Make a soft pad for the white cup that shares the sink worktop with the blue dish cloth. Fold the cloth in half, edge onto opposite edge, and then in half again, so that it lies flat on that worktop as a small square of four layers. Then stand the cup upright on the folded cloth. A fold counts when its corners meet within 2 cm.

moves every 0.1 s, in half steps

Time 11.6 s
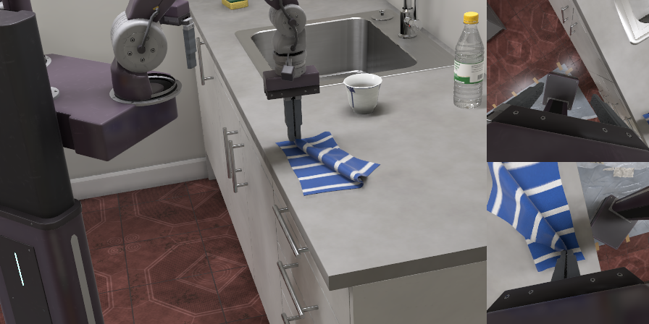C527 R509691645500600500401500487002e479567639 L441666711500600500583500444110e392561694

R489504503
R482508505500500500510
R481510506500500500504
R484508505500500500509
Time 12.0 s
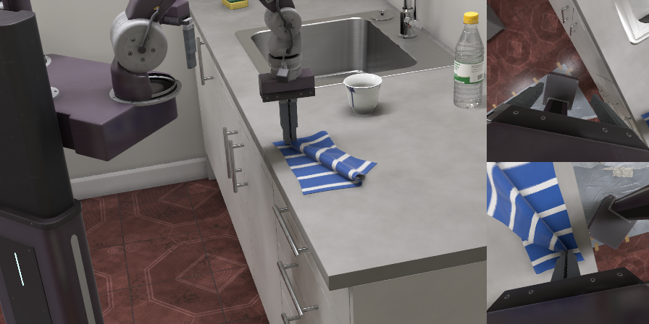C527 R506693646499600500401499487003e479567640 L441666711500600500583500444110e392561694

R487504502
R489502501500500500513
R489500501
R485498501
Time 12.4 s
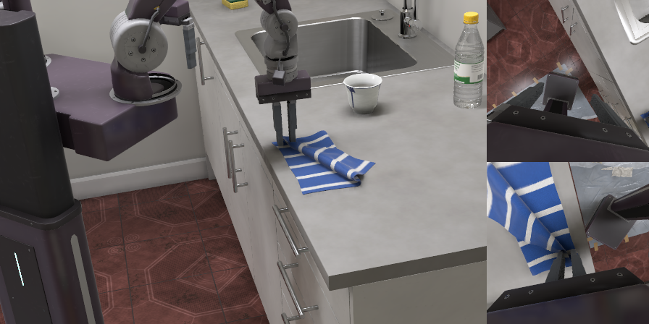C527 R504694646499600500401499486016e479567640 L441666711500600500583500444110e392561694

R473498504
R465494503501500498505
R470474503
R484454497500500500504
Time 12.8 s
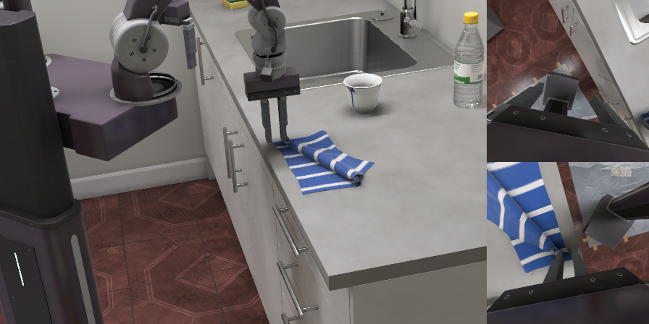C527 R499690647500600500401500486025e475564640 L441666711500600500583500444110e392561694

R515444480
R546444462
R579458446500498500500
R597474435500496500503
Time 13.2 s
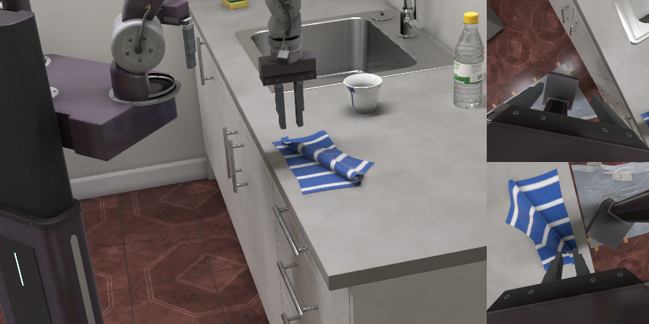C527 R510680638500600501401500486028e471561635 L440666711500600500583500444110e392561694

R608492428
R608502426498498499500
R608516428498498499500
R603526431499496497500
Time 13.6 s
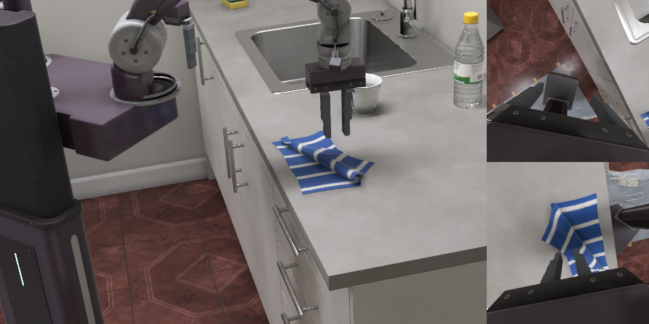C527 R533682624499600501401499484028e484570627 L441666711500600500583500444110e392561694

R587534440
R568540453
R541538471
R517532487
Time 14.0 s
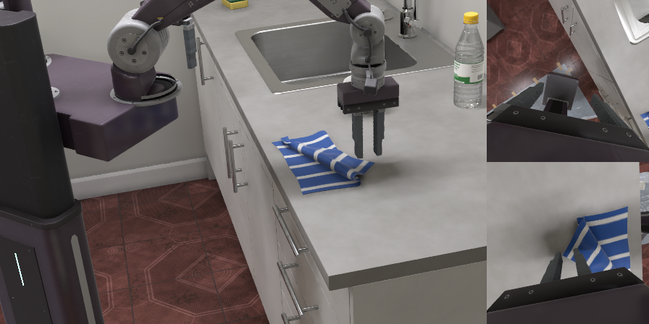C527 R545690616499600501401499483028e494583622 L441666711500600500583500444110e392561694

R503516497
hold
R498498499
hold
hold
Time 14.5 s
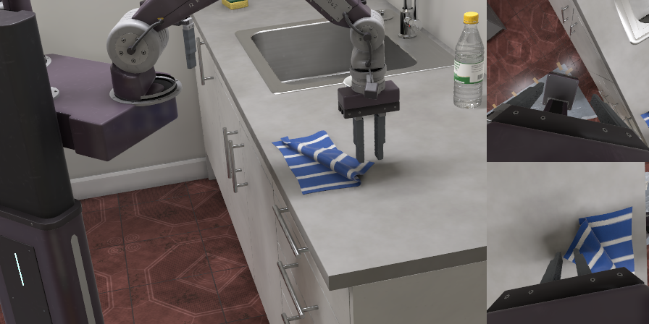C527 R546691615500600500401500483028e495584622 L441666711500600500583500444110e392561694

R494504504500498500500
R492508510500496500500
R491508514500496500500
R491506514498496499500
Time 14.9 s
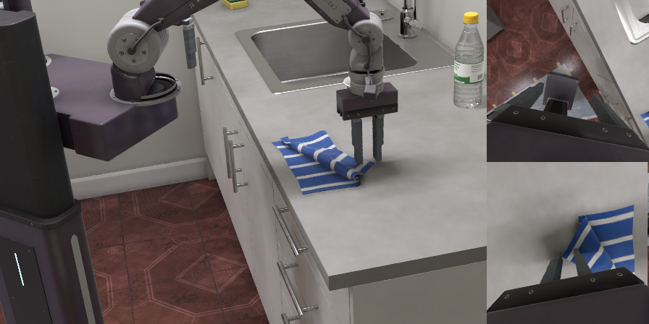C527 R545693617500600500402500481028e495584622 L441666711500600500583500444110e392561694

R493504508
R495500503
hold
hold
hold
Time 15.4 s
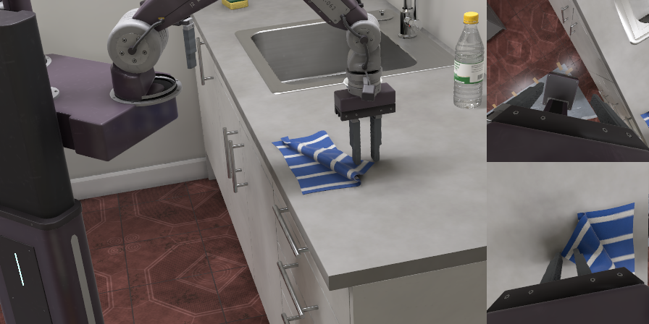C527 R544694618500600500402500480028e495584623 L441666711500600500583500444110e392561694

R498500499
R497504501502502501500
R497506501
R498506499
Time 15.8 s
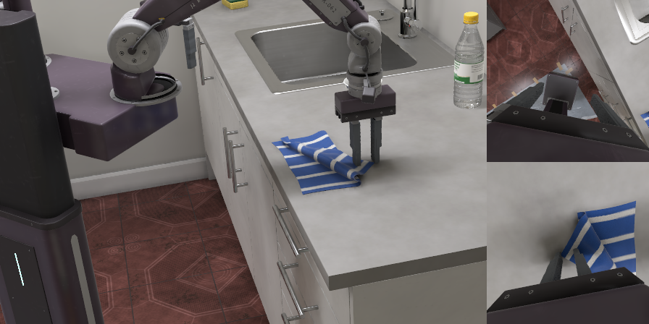C527 R544695618500600500402500481028e496585623 L441666711500600500583500444110e392561694

R498508499
R497508501
R498498499
R498498499
